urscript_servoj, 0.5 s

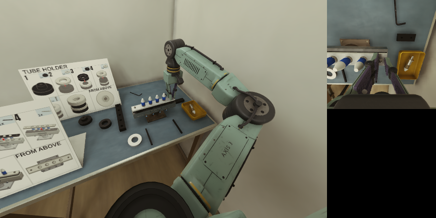R joints 69 104 -77 87 104 -103 14, 721 -213 119, 1 0 -100, 14 -99 0, 15. Torso joints 619. Base. Head -16 43. Camera 236 -23 494, 70 -20 -68, -28 -96 0
servoj([1.1986, 1.8140, -1.3358, 1.5243, 1.8087, -1.8050, 0.2397])
rq_move(223)
set_torso([0.619])
set_base([0.000, 0.000, 0.0000])
set_head([-0.2813, 0.7493])

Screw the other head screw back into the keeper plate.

servoj([1.1974, 1.8345, -1.3563, 1.5230, 1.8259, -1.7864, -0.9510])
